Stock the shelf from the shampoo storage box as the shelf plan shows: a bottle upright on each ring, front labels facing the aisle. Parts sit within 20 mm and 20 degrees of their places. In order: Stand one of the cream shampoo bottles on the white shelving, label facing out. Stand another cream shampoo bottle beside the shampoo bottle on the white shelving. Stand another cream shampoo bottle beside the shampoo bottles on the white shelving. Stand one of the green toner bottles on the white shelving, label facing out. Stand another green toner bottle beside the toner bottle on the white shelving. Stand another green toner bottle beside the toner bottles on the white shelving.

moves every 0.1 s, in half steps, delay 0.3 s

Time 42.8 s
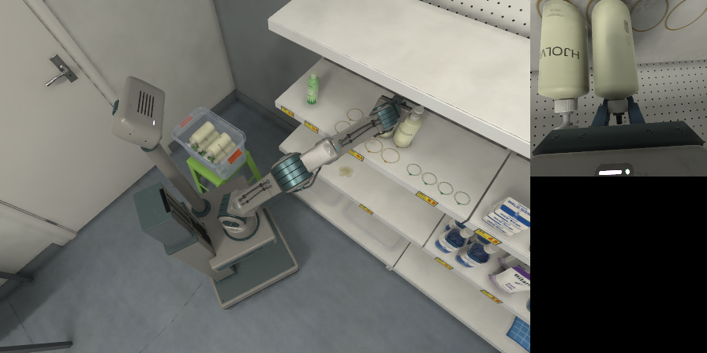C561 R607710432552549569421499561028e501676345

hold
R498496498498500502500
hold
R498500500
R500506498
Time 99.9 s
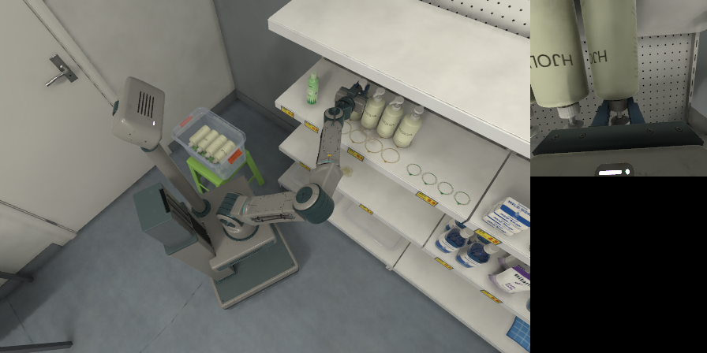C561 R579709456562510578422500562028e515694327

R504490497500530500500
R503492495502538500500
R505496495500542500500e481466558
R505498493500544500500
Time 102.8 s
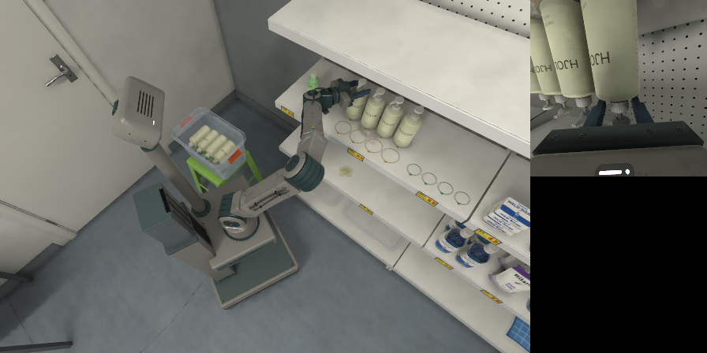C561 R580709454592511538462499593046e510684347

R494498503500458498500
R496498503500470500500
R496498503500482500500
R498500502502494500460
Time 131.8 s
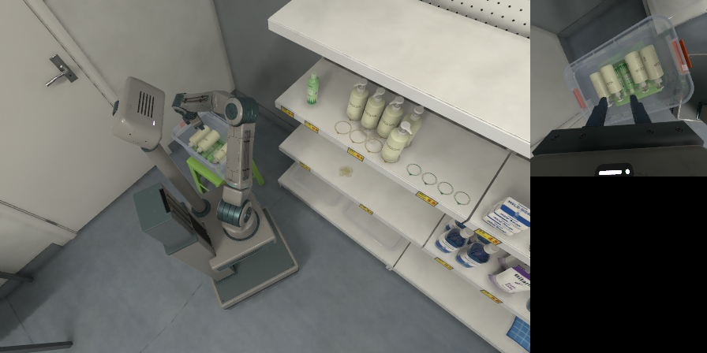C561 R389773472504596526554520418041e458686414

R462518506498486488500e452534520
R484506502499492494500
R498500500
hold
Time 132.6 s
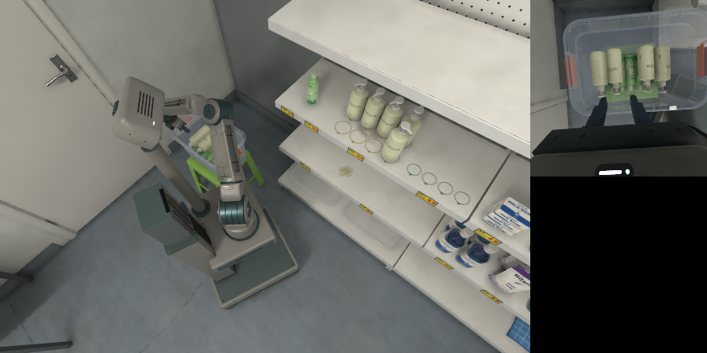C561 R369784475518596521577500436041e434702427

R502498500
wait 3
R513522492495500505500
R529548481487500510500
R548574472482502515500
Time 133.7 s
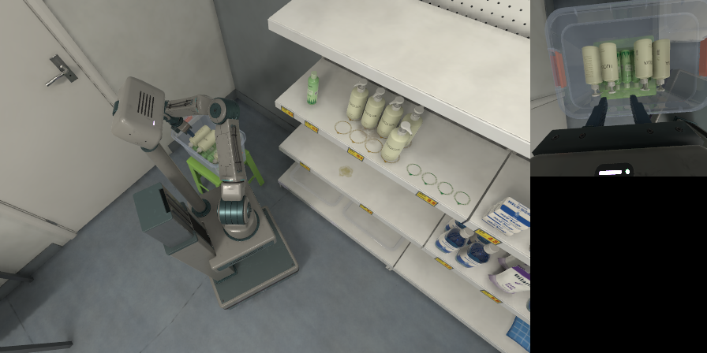C561 R374792472512598514576500435041e442703429

R546594469486500512500e553552516
R538590470489500510500e541550514
R534586474493500507500e532550513
R527574480495500505500
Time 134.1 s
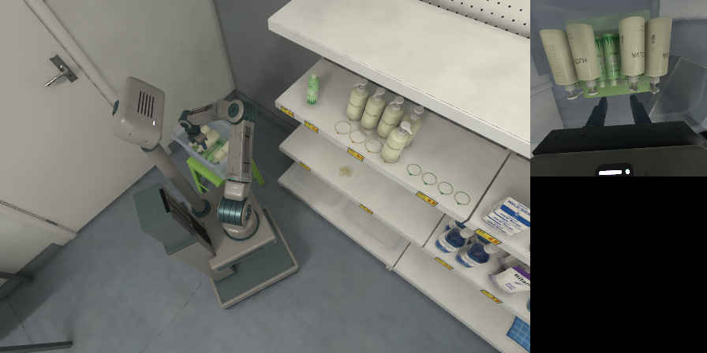C561 R385813465500600500576500435041e457713434

R520556485
R509530493
R503510495
hold
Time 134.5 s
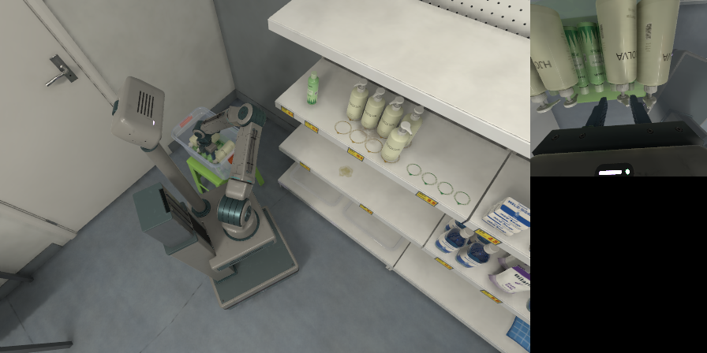C561 R392830459495600494576500435041e464723436

hold
R498520500
R498540498
R498548498
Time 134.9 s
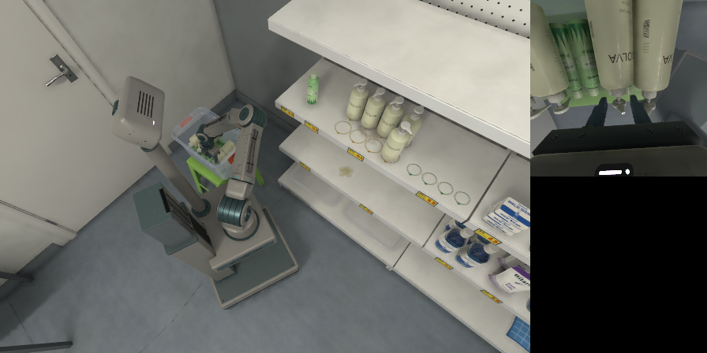C561 R394834458495600494576500435041e464725437

R500542498
R498536498
R497534496
R500530498
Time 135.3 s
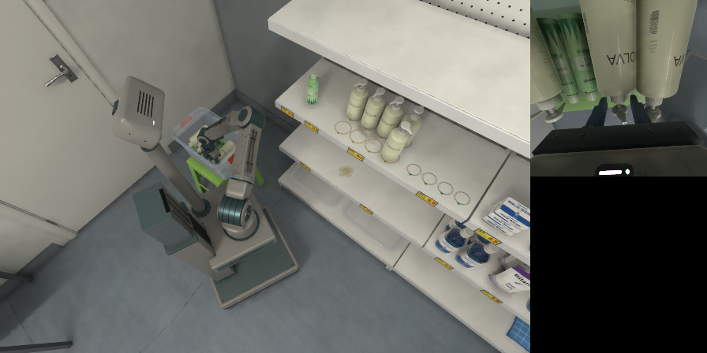C561 R393842458495600494576500435041e462729438

R500528498
R500516498
R500510498500500500460
hold
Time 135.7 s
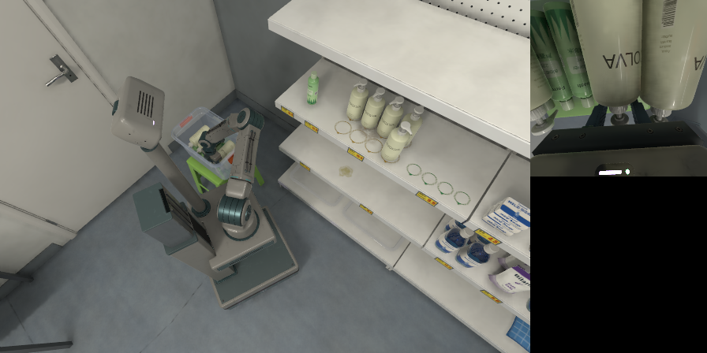C561 R393849458495600494576500435041e460733440

hold
hold
R500506498
R500488500e510500498
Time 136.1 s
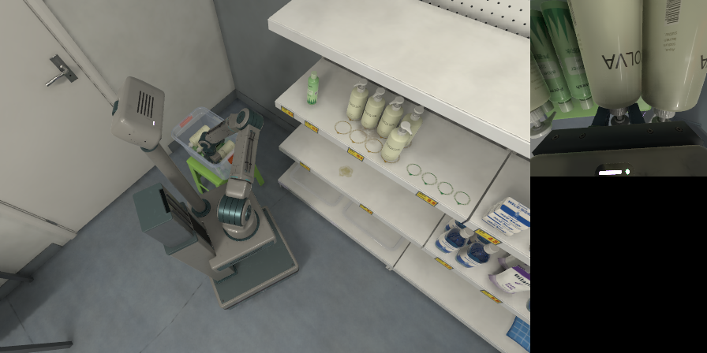C561 R393849458495600494576500435028e460734440

R500466502
R499446504
R501438506
R499426506500500500500
R499414506496500503500
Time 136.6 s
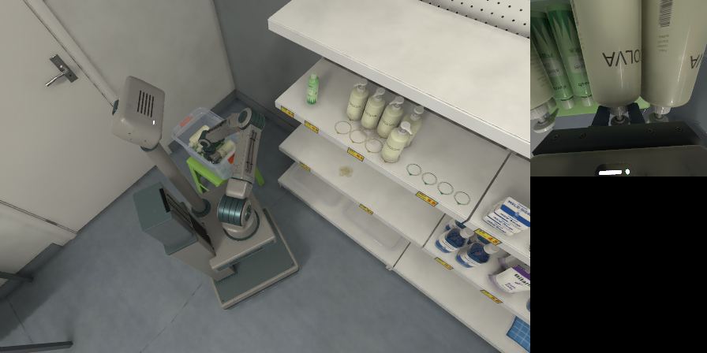C561 R393845458494600493576500435028e462733439

R499402506496500503500
R499396506494500503500e527460478
R497392507493500505500e527464478
R499392508491500507500e525468480
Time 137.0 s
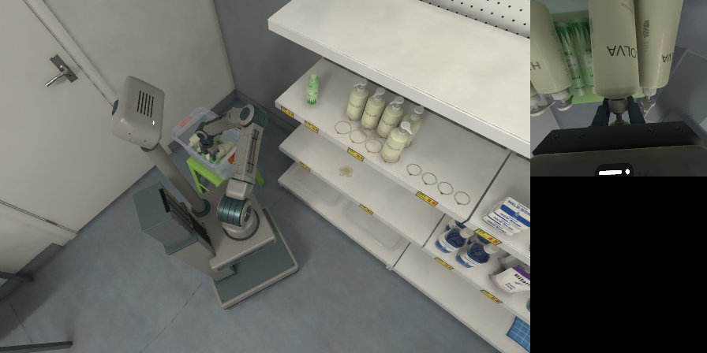C561 R393830459492599491576500435028e465725437

R497392509491500507500
R497392507489500510500
R495386507484500513500
R495380507482500515500
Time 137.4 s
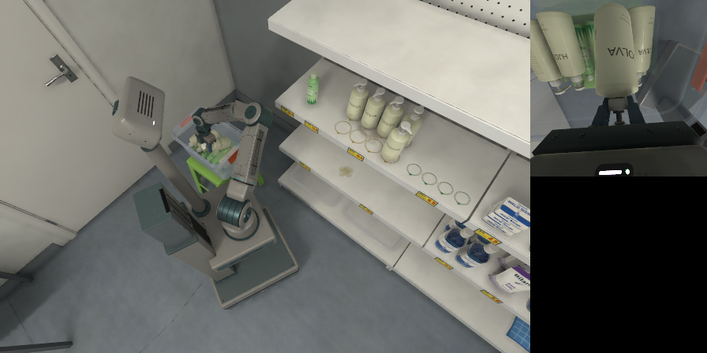C561 R392808460487598485576500435028e471717432

R495384507482500515500e515494492
R496396503482498515500
R498418502484498513500
R498440502489500510500
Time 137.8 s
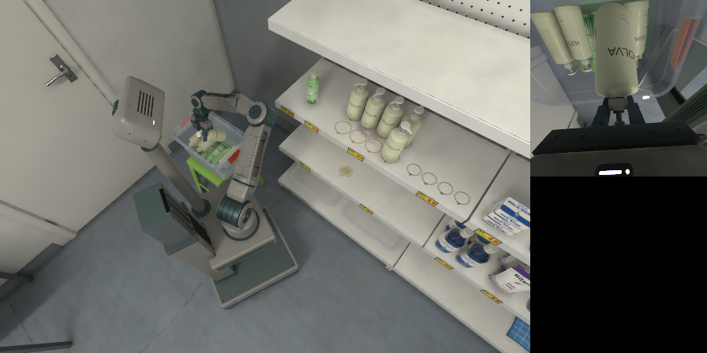C561 R391785461478594474576500435028e475713428

R498466502
hold
R500498500
hold
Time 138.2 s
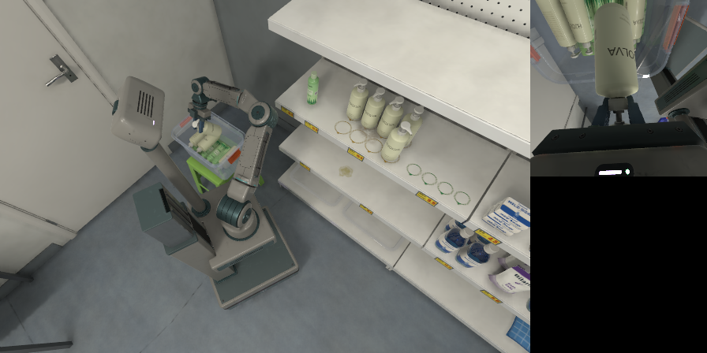C561 R391770462470588464576500435028e476713428

hold
hold
R500498500
hold
R500498500
R500498500
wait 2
R526488500499512496500
R555476502499524494500
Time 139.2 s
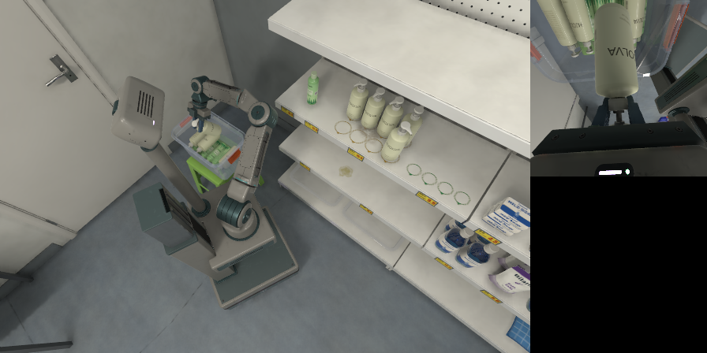C561 R390770462469588464576500435028e476712428

R585464503499538492500
R602458504497546492500
R614452504495552493500e577458421
R620450504493554495500e574462416
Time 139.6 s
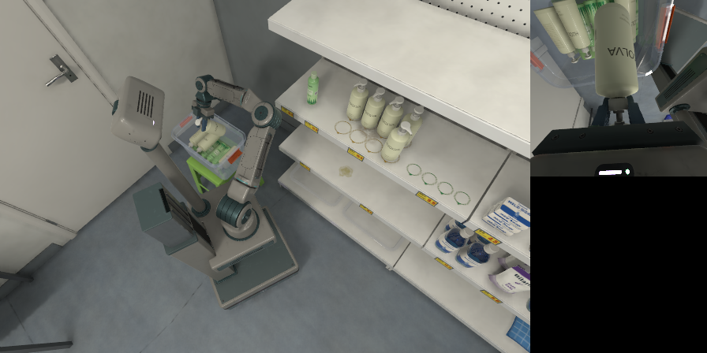C561 R397767462468589467569498427028e480710425

R622450501493556497500
R622450501493556497500
R621450499492554501500
R621452497493552505500
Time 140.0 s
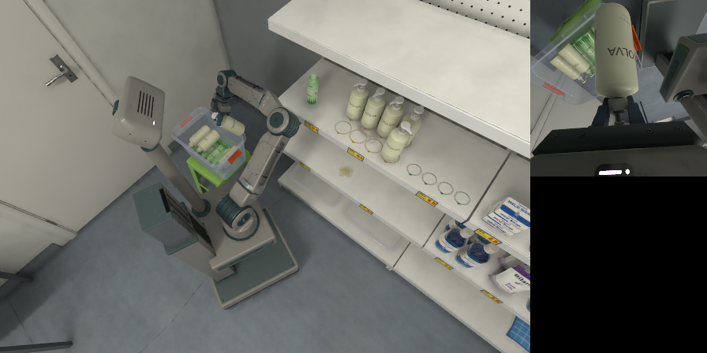C561 R421758463460588476537492407028e495702409

R622452493497552509500
R622452491500552512500
R619452485502552516500e546500394
R619452481507550519500e542506390
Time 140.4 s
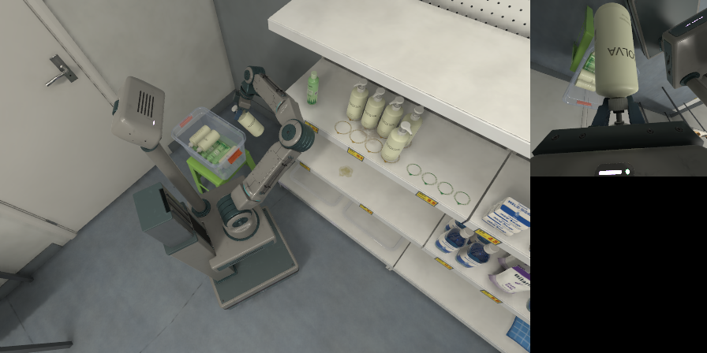C561 R445748462450586490500488401028e507695389

R617452474509550517500e529500386
R618452467508550515500e515494386
R615452462506550511500
R615450458505550509500
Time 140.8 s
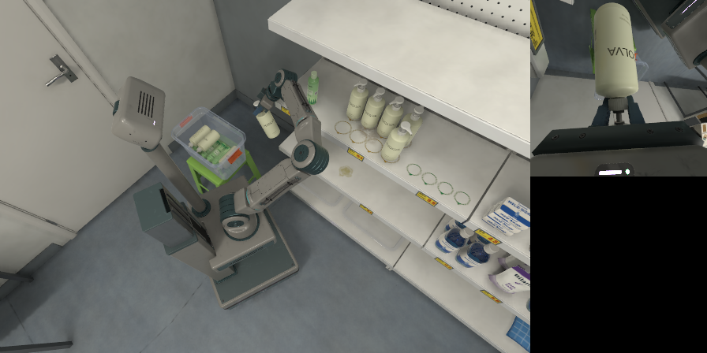C561 R470739459440579513465489407028e516694367

R614450454503550506500
R614450452501550506500
R613450448499550504500
R613450446499550504500
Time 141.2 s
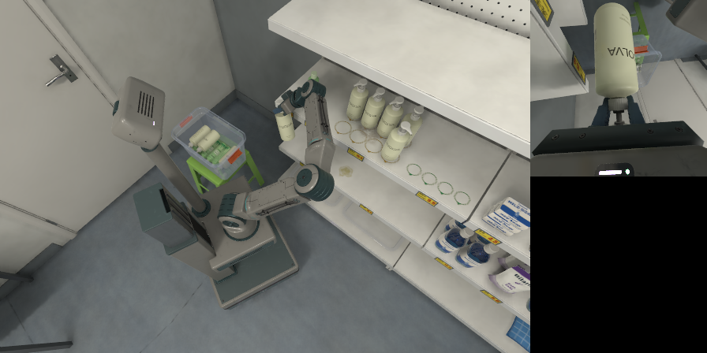C561 R494729450443573538435489425028e517692344

R615452444501552504500
R617454443503554504500
R619456445504554501500
R620458449508554501500
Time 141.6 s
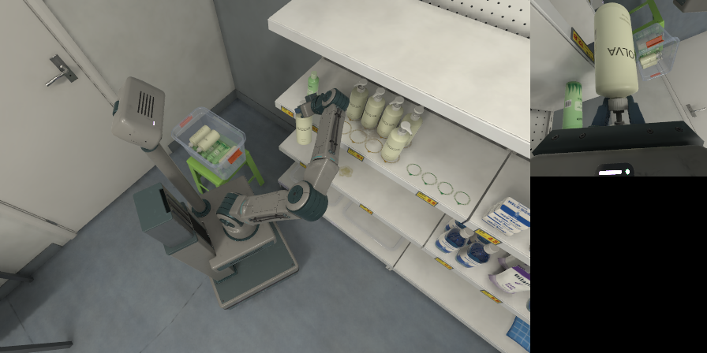C561 R517719439458571556413486452028e510688327

R618464453512556498500
R617470455513556494500
R610478463515554490500
R608486469514552486500
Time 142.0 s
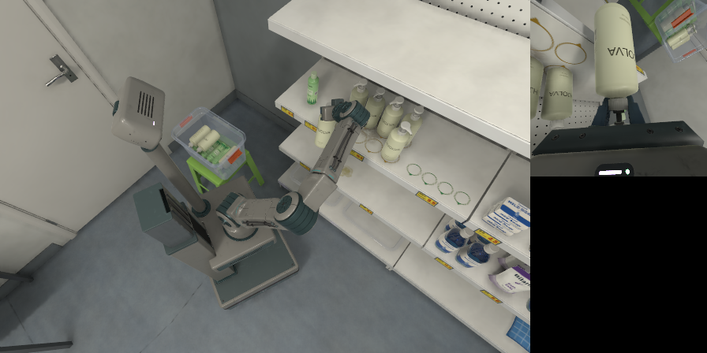C561 R542710428482567572402487488028e502684317

R605492471514552484500
R601494472514550484500
R594502477510546486500
R586510482506540489500
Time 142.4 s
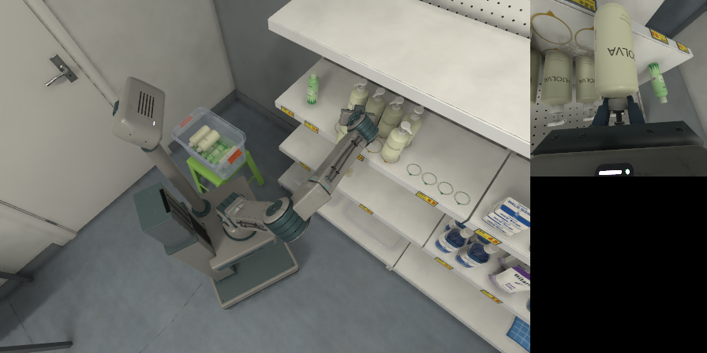C561 R564707420516559579403494524028e494681311

R570514493501528494500
R552514496500518498500
R540510498
R530506499500504500500
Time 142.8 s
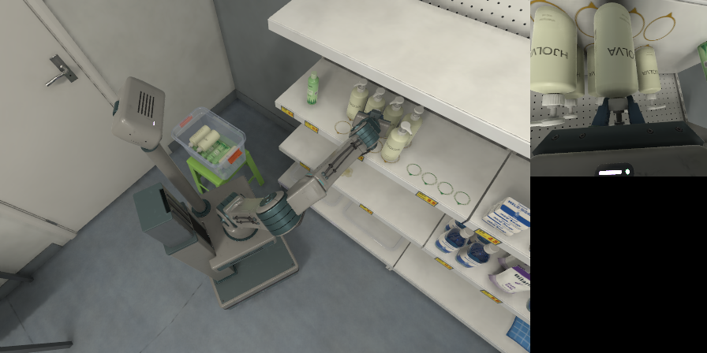C561 R583708416545551573415500552028e490677314

R518502499
R504500501
hold
hold
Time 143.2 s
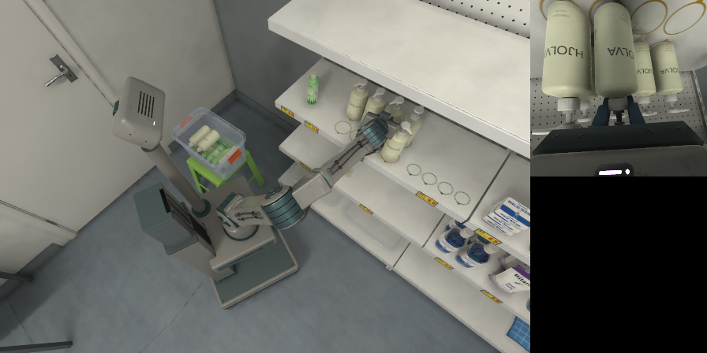C561 R592710415549551570418500557028e493677319

hold
hold
R498496500
hold
hold
R498496498
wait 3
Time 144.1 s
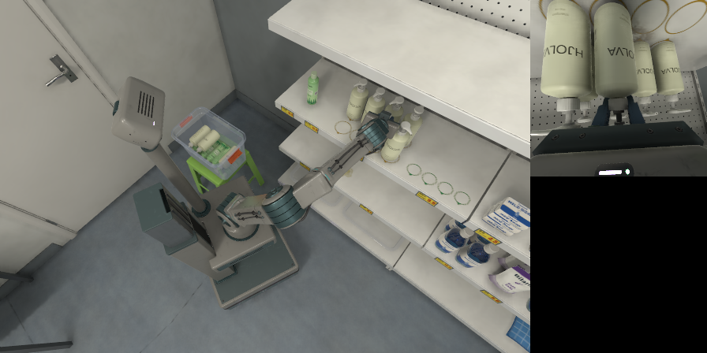C561 R591710415549551570418500557028e494677319

hold
R500502500
R498506498
R498508498
R498506498
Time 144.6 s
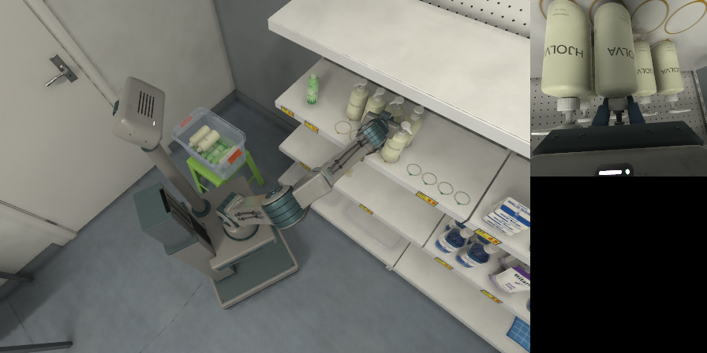C561 R591710415549551570418500557028e494677319

R500508500
R500498500
hold
hold
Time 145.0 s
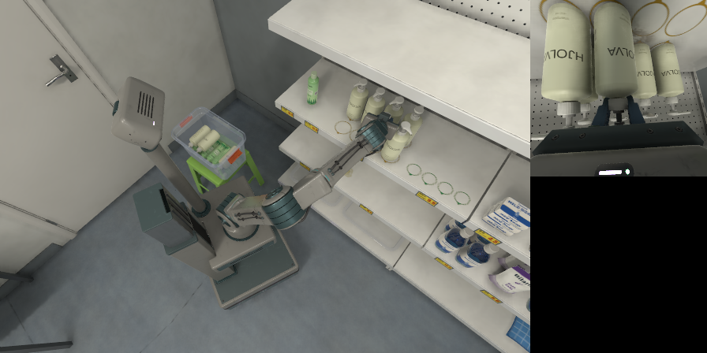C561 R591711415549551570418500557028e494677319

hold
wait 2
R500500500500500500515
R500500500500500500511
hold
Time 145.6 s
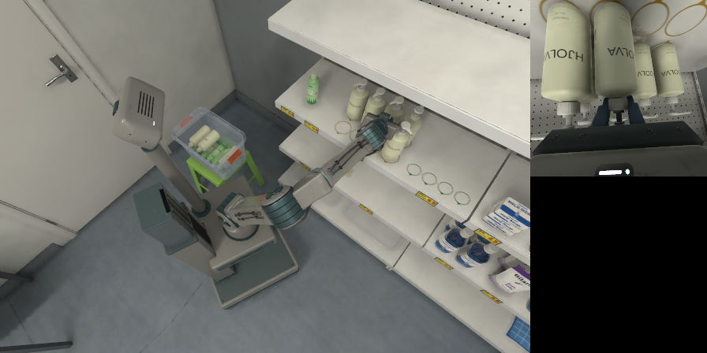C561 R591711415549551570418500557028e494677319

R500498498507504495500
R500496498518506487500
R500494498527510480500
R501492496533514477507
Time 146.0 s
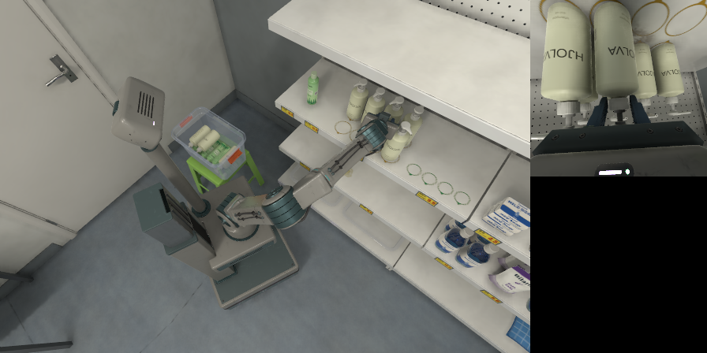C561 R591711415549551570418500557039e494677319

R499488496534520472500
R501488494532526473500
R503494493521536479500
R505500491510546488500
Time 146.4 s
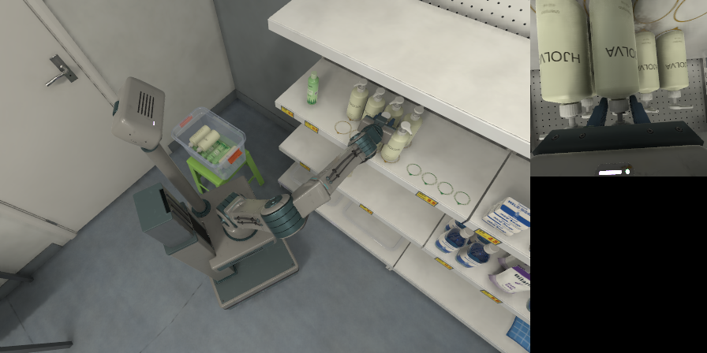C561 R591710415559533574422500563045e493679312

R503498493503550493500
R504498489502546498500
R504496489500538500500
R503496491500528500500
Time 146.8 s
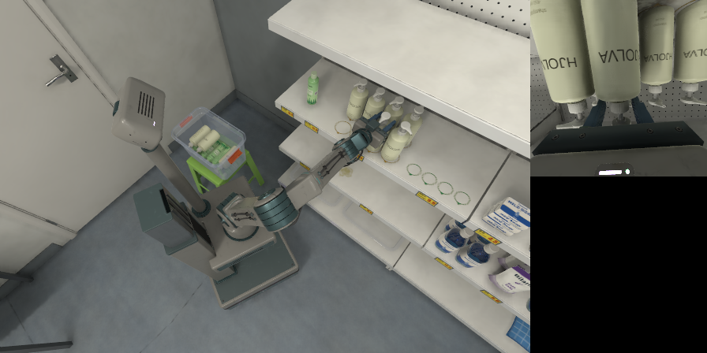C561 R592709413579512560439500579046e487673320

R501496496498516500500
R502500498500506500460
R500498500500500500460
R500500502500500500460
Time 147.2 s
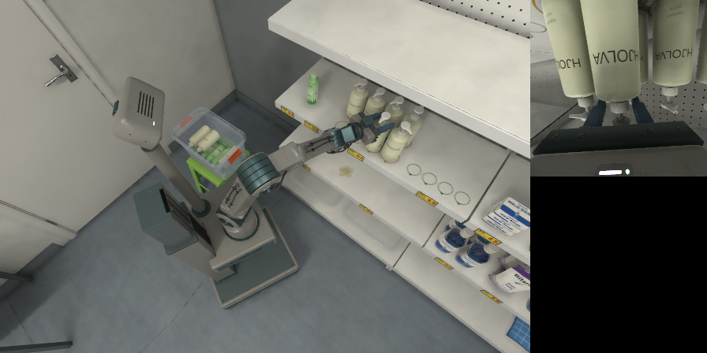C561 R592709412592510538462500593046e477664339

R500500500500500500490
R500498500500498500490
R500494502500490500490
R499492504500480500500e510508462
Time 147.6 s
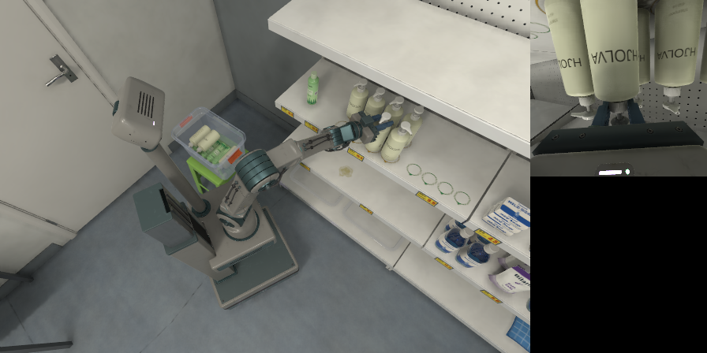C561 R593709412593510535464500593028e477664341

R497490507500470500500e524518433
R497494507500462500500
R495496509502456500500
R493496507502454500500
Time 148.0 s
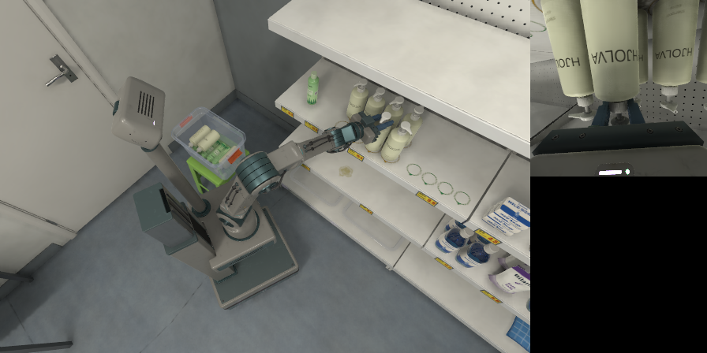C561 R592708413590511541458500591028e478665337

R493492505502456498500
R493492505502460498500
R494492503502468498500
R496494501500476498500
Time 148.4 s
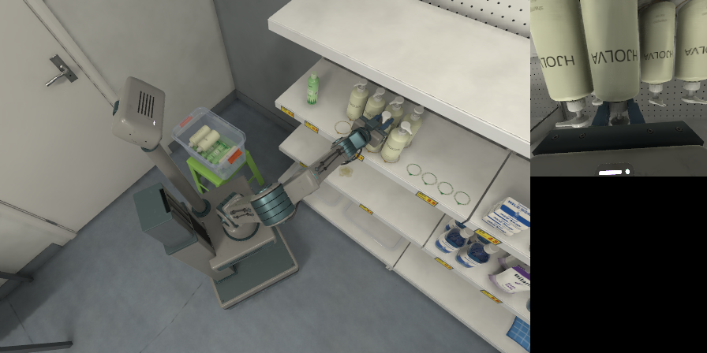C561 R592708414575511565435500576028e488675316

R496496501500486500500
R498498502
R498496502
hold
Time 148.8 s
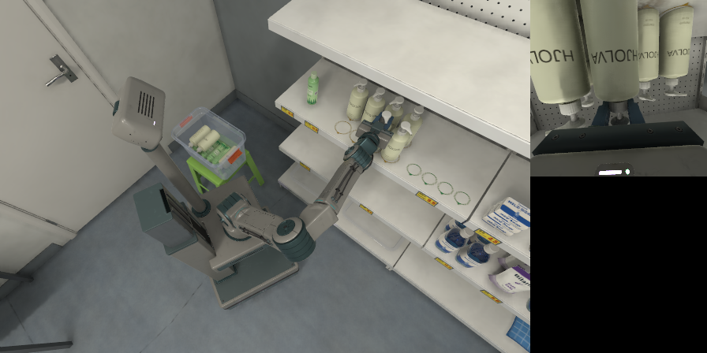C561 R591708414559511580419500559028e500693300

hold
R500502500
R500508500
R500508500500498500500
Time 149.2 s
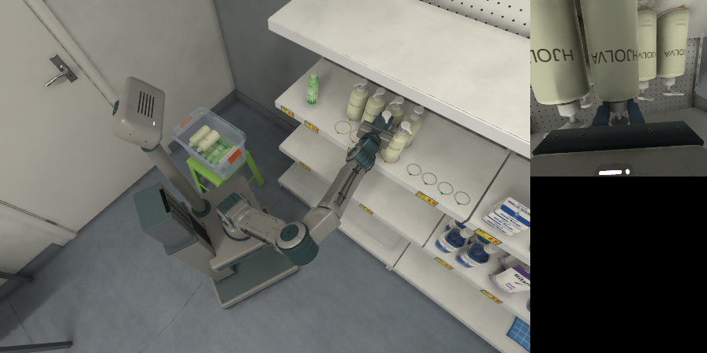C561 R591708414557511582418500557028e502696299

R498504498500498500515
R498498498500500500513
hold
hold
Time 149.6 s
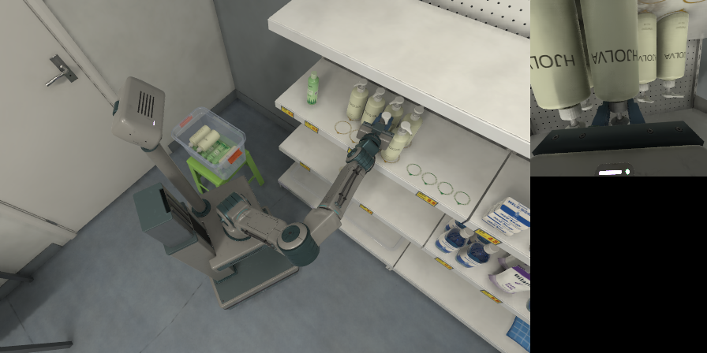C561 R591709414556511582417500556028e503697298

hold
R490500485
R476496463
R458492438
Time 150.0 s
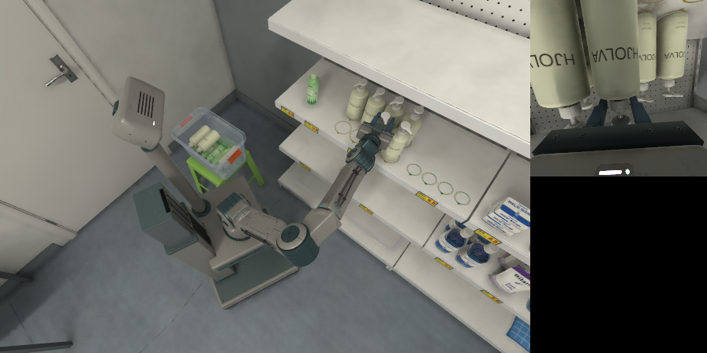C561 R591709414556511582418500557041e502696298

R448488423
R429490434494500501500
R407496464486498504500
R388510507473494508500
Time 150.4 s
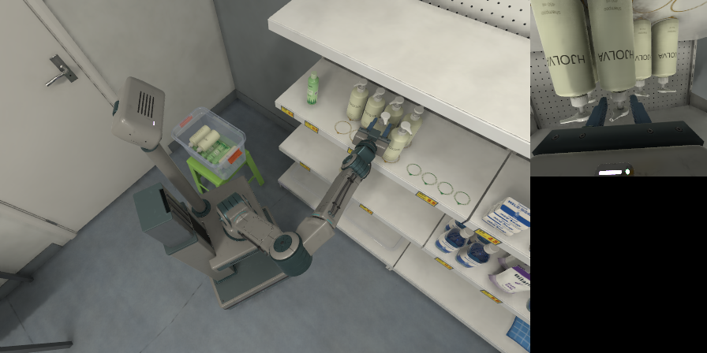C561 R585708406557511582418500557041e497697292

R379524539460486514500
R375532558450482516500
R374536562448478514500
R374538562449474512500
